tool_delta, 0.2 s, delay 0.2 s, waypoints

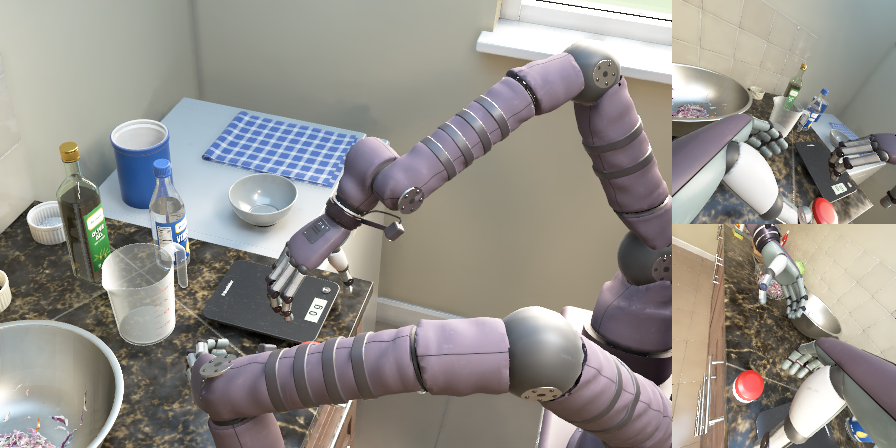R -3 968 1006, 0 100 1, -85 1 -52, 100, tips 15 -16 140, 21 100 141, 4 99 140, -12 100 136, -27 102 120. L -101 939 851, 35 52 78, 92 -3 -40, 83, tips 15 7 140, 21 -91 141, 4 -92 141, -12 -92 136, -27 -95 121. Camera 2008, 2 63 78, 100 -3 0

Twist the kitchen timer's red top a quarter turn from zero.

R531530538499500488499t500501500i500500499m500500500r500500500l500500500 L481463516498541503501t500501500i500499500m500500500r500500500l500500500
